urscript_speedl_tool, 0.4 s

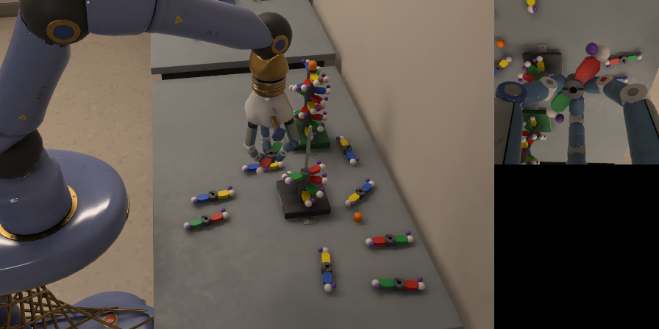R 40 659 724, 2 100 -3, -93 3 36, 18, tips 0 -22 146, 14 8 145, -11 7 144. Base. Camera 1675, 0 69 72, 100 0 0

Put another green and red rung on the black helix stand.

speedl(in_tool([-0.139, -0.062, -0.064, 0.02, 0.02, -0.02]), a=5)
rq_move(250)
set_thumb([0.000, 0.002, -0.001])
set_index([-0.001, 0.001, -0.001])
set_middle([0.000, 0.000, 0.000])
set_base([0.000, 0.000, 0.000])
